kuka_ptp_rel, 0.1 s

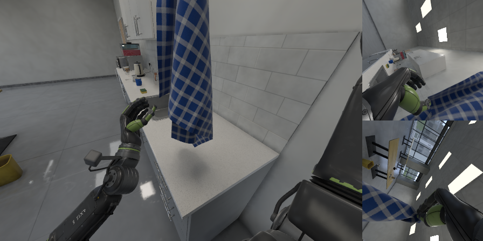R joints -17 143 81 48 138 -66 -82, 418 -235 789, 98 10 -16, -6 98 20, 0, tips 15 40 125, 21 49 125, 6 48 126, -13 47 122, -27 49 109. L joints 45 9 -58 116 -44 -42 172, 464 -114 353, 23 -84 49, -93 -33 -14, 37, tips 15 -21 124, 21 -73 125, 4 -73 126, -12 -74 122, -28 -76 109. Torso joints 445. Head -28 33. Camera 101 -44 525, 74 -39 -55, -47 -88 0

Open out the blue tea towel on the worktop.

L: GRIP(37.7)
